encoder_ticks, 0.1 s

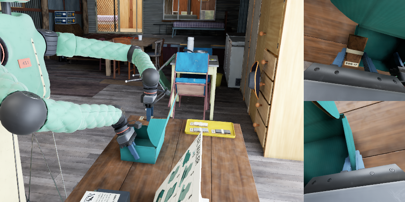R joints 80 38 -109 118 -139 71 -88, 696 -76 31, 47 1 -88, 3 -100 1, 9. L joints 77 45 -88 113 78 -87 70, 698 153 130, 0 0 -100, 5 -100 0, 49. Torso joints 723. Base. Camera 1018 -1161 646, -22 93 -30, 97 23 1
2961,2476,809,3389,465,2858,1048,9,2923,2561,1043,3331,2939,1063,2850,49,723,0,0,2048

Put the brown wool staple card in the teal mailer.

2957,2476,807,3386,461,2852,1046,0,2921,2500,1039,3317,2932,1058,2894,41,723,0,0,2048
